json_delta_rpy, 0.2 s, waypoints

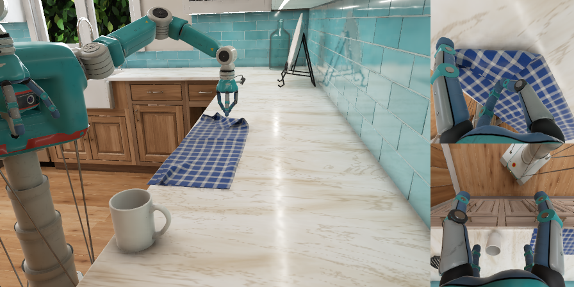R 418 1 233, 0 0 -100, 0 100 0, 126, tips 0 -73 123, 72 0 123, 0 72 123, -72 0 123. L 158 729 69, 0 -1 -100, 63 77 -1, 0, tips 0 4 123, 91 0 113, 0 -6 124, -91 0 113. Camera 1141 -23 401, -77 53 -36, 58 81 -3

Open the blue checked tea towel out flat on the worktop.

{"left": {"position": {"x": -0.2, "y": -0.5, "z": -0.2}, "rotation": {"roll": 0.0, "pitch": 0.0, "yaw": -1.5}, "grip": 0.04, "thumb": {"thumb_x": 0.0, "thumb_y": 9.0, "thumb_z": 0.0}, "index": {"index_x": 3.0, "index_y": 0.0, "index_z": -2.0}, "middle": {"middle_x": 0.0, "middle_y": -6.0, "middle_z": -1.0}, "ring": {"ring_x": -3.0, "ring_y": 0.0, "ring_z": -2.0}}}
